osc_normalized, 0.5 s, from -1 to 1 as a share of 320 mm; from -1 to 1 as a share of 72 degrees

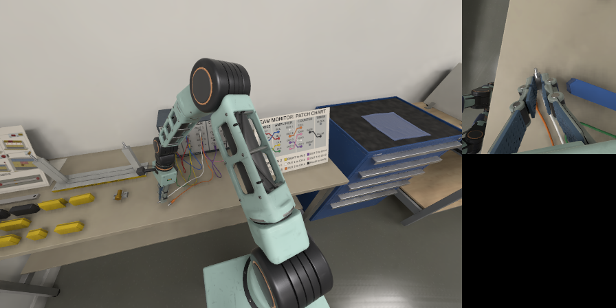R 436 318 45, -13 30 -94, 91 42 1, 11. Base. Head -14 46. Camera -2 115 707, 68 -17 -72, -25 -97 0

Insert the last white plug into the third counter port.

[0.036, -0.143, 0.322, 0.016, 0.015, -0.157, 1.00, 0.000, 0.000, 0.000, 0.000, 0.000]
